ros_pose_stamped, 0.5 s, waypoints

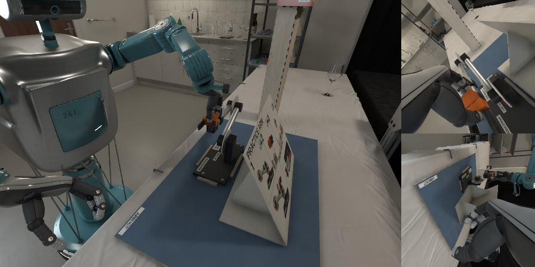R 568 -300 211, 70 -6 -71, 8 100 0, 55, tips 16 12 124, 21 82 125, 5 81 125. L 610 192 230, 0 -2 -100, 6 -100 2, 45, tips 15 -16 124, 21 -76 125, 4 -77 125. Base. Camera 865 -396 558, -39 75 -53, 88 47 1
right_pose: {position: {x: 0.5684, y: -0.2997, z: 0.2115}, orientation: {x: 0.037, y: 0.924, z: -0.016, w: 0.381}}
right_gripper: {position: 0.0547}
right_thumb: {thumb_x: 0.0155, thumb_y: 0.0117, thumb_z: 0.1242}
right_index: {index_x: 0.0214, index_y: 0.0815, index_z: 0.1252}
right_middle: {middle_x: 0.0045, middle_y: 0.0814, middle_z: 0.1252}
left_pose: {position: {x: 0.6098, y: 0.1921, z: 0.2297}, orientation: {x: 0.999, y: 0.032, z: -0.002, w: 0.009}}
left_gripper: {position: 0.0453}
left_thumb: {thumb_x: 0.0148, thumb_y: -0.0163, thumb_z: 0.1244}
left_index: {index_x: 0.0206, index_y: -0.0761, index_z: 0.1251}
left_middle: {middle_x: 0.0043, middle_y: -0.0770, middle_z: 0.1255}
base: {forward: 0.0000, left: 0.0000, turn_left: 0.000}

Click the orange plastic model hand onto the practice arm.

right_pose: {position: {x: 0.5686, y: -0.2999, z: 0.2105}, orientation: {x: 0.037, y: 0.924, z: -0.016, w: 0.381}}
right_gripper: {position: 0.0552}
right_thumb: {thumb_x: 0.0156, thumb_y: 0.0110, thumb_z: 0.1242}
right_index: {index_x: 0.0214, index_y: 0.0815, index_z: 0.1249}
right_middle: {middle_x: 0.0046, middle_y: 0.0820, middle_z: 0.1251}
left_pose: {position: {x: 0.6098, y: 0.1921, z: 0.2217}, orientation: {x: 0.999, y: 0.032, z: -0.004, w: 0.013}}
left_gripper: {position: 0.0301}
left_thumb: {thumb_x: 0.0182, thumb_y: -0.0515, thumb_z: 0.1143}
left_index: {index_x: 0.0203, index_y: -0.0546, index_z: 0.1202}
left_middle: {middle_x: 0.0048, middle_y: -0.0662, middle_z: 0.1227}
base: {forward: 0.0001, left: 0.0003, turn_left: 0.000}
